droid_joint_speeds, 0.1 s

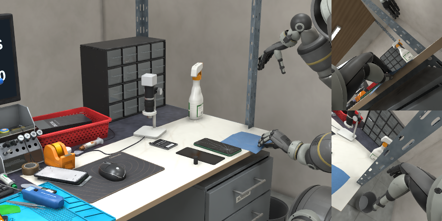R joints 21 -2 -35 136 -17 -115 25, 431 -26 982, 0 0 -100, 100 0 0, 81, tips 13 -10 103, 18 89 104, 3 90 105, -11 90 102, -24 88 86. L joints -21 25 -35 95 -126 -56 138, 343 149 759, 86 0 -51, -51 0 -86, 0, tips 13 -33 105, 17 -44 106, 3 -41 106, -10 -39 103, -23 -40 92. Torso joints 263. Camera -411 1478 1344, 65 -70 -30, -74 -68 0

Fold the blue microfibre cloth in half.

[0.00, 0.00, 0.01, -0.01, 0.00, 0.00, 0.00, 0.00, 0.000, 0.000, 0.000, 0.000, 0.000, 0.000, 0.000, 0.000, 0.000, 0.000, 0.000, 0.000, 0.000, 0.000, 0.000, -0.22, -0.01, 0.25, 0.49, 0.55, 0.68, -0.56, 1.00, 0.000, -0.014, -0.002, 0.000, 0.000, 0.000, 0.000, 0.000, 0.000, 0.000, 0.000, 0.000, 0.000, 0.000, 0.000, 0.000]
